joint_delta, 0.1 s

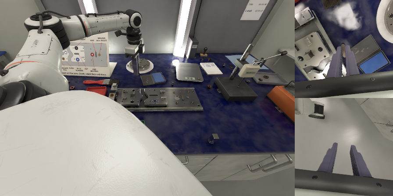R joints 125 59 -109 126 -70 89 -28, 349 -236 179, 0 0 -100, 100 2 0, 35. L joints 111 78 -113 79 94 -88 126, 432 557 98, 0 1 -100, 82 58 0, 9. Torso joints 377. Base. Head 52 46. Camera 120 63 487, 43 55 -72, 78 -62 0

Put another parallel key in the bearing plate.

R503500502499503503499500 L521496482563509501609497 T498 B500500500 E499500
